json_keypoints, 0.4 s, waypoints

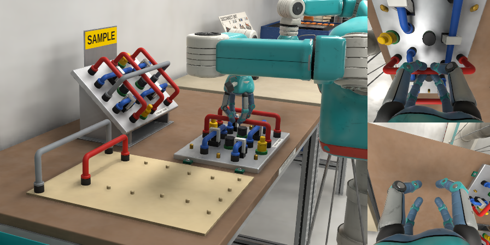R 337 -363 153, 0 0 -100, 54 84 0, 41, tips 0 -27 123, 27 0 124, 0 27 123, -27 0 123. L 374 9 80, -1 0 -100, 70 71 0, 16, tips 0 14 122, 14 0 122, 0 -15 122, -15 0 122. Base. Camera -67 1396 477, 38 -88 -27, -91 -41 3
{"right": {"points": [336.8, -362.8, 273.3, 320.2, -389.1, 153.4, 353.1, -337.2, 153.1], "thumb": [0.0, -27.3, 123.2], "index": [27.3, 0.0, 123.6], "middle": [0.0, 27.5, 123.3], "ring": [-27.2, 0.0, 123.5]}, "left": {"points": [375.1, 9.3, 200.0, 386.9, 22.0, 79.9, 361.9, -3.3, 80.1], "thumb": [0.0, 13.9, 121.9], "index": [13.9, 0.0, 121.9], "middle": [0.0, -15.0, 121.6], "ring": [-15.0, 0.0, 122.2]}, "base": [0.0, 0.0, 0.000]}

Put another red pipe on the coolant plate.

{"right": {"thumb": [0.0, -27.0, 123.2], "index": [27.4, 0.0, 123.5], "middle": [0.0, 27.6, 123.3], "ring": [-26.5, 0.0, 123.4]}, "left": {"points": [375.1, 9.5, 194.0, 381.9, 16.9, 73.9, 367.1, 2.0, 74.0], "thumb": [-1.0, -9.1, 106.9], "index": [-17.1, 1.0, 98.8], "middle": [-2.0, 16.0, 97.6], "ring": [18.1, 1.0, 95.1]}}
